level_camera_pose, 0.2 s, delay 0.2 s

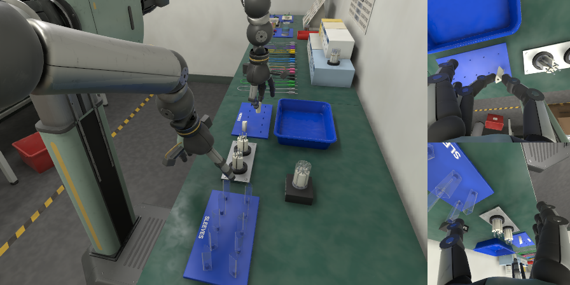R -28 464 561, 24 93 28, -75 0 66, 126, tips 0 -75 145, 23 74 147, 0 74 147, -23 74 147. L 139 434 841, 5 100 6, -52 8 -85, 7, tips 0 13 144, 23 -77 145, 0 -11 146, -23 -78 145. Base. Camera 568, -2 58 81, 100 3 0
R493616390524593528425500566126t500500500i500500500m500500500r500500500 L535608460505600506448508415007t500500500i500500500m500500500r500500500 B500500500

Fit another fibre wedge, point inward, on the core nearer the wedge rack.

L529609448508600506426509434000t500495498m500508497r500501500
